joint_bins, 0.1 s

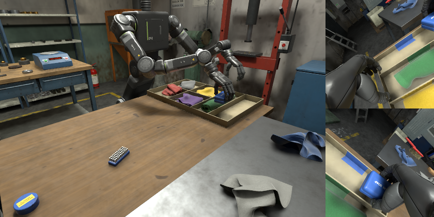R joints 48 6 -42 69 11 -70 36, 625 -50 909, 6 1 -100, 100 5 6, 51, tips 15 15 124, 21 81 125, 4 82 125, -13 81 122, -28 84 109. L joints 29 31 -21 100 32 -74 21, 540 228 936, 6 -11 -99, -99 11 -7, 60, tips 15 -9 125, 21 -84 126, 4 -85 125, -12 -85 122, -27 -87 109. Torso joints 370. Base. Camera 1049 -922 1272, -64 64 -42, 71 70 -2

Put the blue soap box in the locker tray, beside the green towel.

136 120 119 109 128 135 140 97 128 128 128 128 128 128 128 128 128 128 128 128 128 128 128 128 128 128 128 128 128 128 161 128 128 128 128 128 128 128 128 128 128 128 128 128 128 128 129 128 128 128
